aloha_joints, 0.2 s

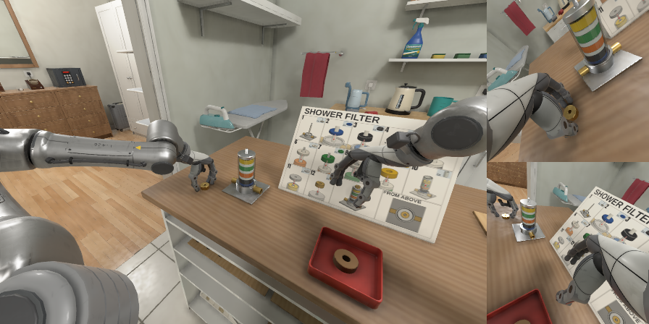R joints 84 40 -50 91 -95 72 -147, 581 68 1004, -16 20 -97, 76 64 1, 68, tips 12 9 134, 26 92 136, 7 93 136, -11 43 71. L joints 113 117 -123 133 68 -46 46, 500 490 898, 0 -1 -100, -100 0 0, 42, tips 13 -19 134, 26 -79 136, 7 -77 135, -11 -43 71. Torso joints 557. Head 35 28. Camera 129 55 1283, 72 51 -47, 58 -81 0
[1.966, 2.034, -2.144, 2.315, 1.190, -0.795, 0.801, 0.41, 0.013, -0.019, 0.134, 0.026, -0.079, 0.136, 0.007, -0.077, 0.135, -0.011, -0.043, 0.071, 1.469, 0.693, -0.879, 1.591, -1.653, 1.258, -2.563, 0.65, 0.012, 0.009, 0.134, 0.026, 0.092, 0.136, 0.007, 0.093, 0.136, -0.011, 0.043, 0.071, 0.557, 0.619, 0.487]

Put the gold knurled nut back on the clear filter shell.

[1.966, 2.035, -2.144, 2.315, 1.190, -0.795, 0.801, 0.33, 0.014, -0.023, 0.134, 0.026, -0.073, 0.136, 0.007, -0.072, 0.135, -0.011, -0.044, 0.071, 1.469, 0.693, -0.879, 1.591, -1.654, 1.258, -2.563, 0.65, 0.011, 0.009, 0.134, 0.026, 0.093, 0.136, 0.007, 0.092, 0.136, -0.011, 0.044, 0.071, 0.557, 0.616, 0.487]
